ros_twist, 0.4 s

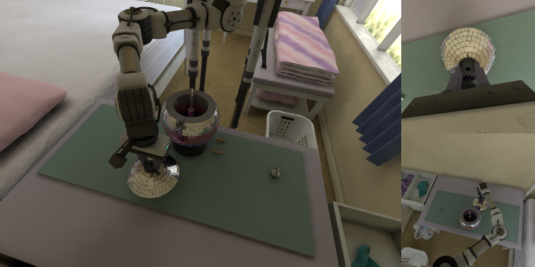R 827 -82 129, 0 -1 -100, 0 -100 1, 29. Base. Camera 1069 97 604, -64 -12 -76, -26 96 7

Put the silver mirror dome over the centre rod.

twist: {linear: {x: -0.001, y: 0.003, z: 0.160}, angular: {x: 0.00, y: 0.00, z: 0.00}}
gripper: {position: 0.000}
cmd_vel: {linear: {x: 0.000, y: 0.000}, angular: {z: 0.000}}
